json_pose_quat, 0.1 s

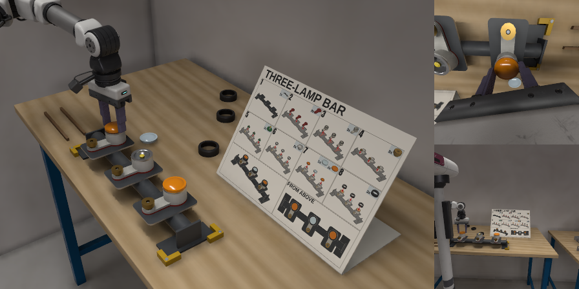R 577 -74 109, -1 -1 -100, -25 97 -1, 49. Base. Camera 179 -1072 711, 50 68 -54, 80 -59 -1
{"arm": {"position": [0.577, -0.074, 0.109], "rotation": [0.005, 0.127, -0.992, 0.003], "gripper": 0.049}, "base": [0.000, 0.000, 0.000]}

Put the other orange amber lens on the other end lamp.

{"arm": {"position": [0.577, -0.074, 0.106], "gripper": 0.039}}
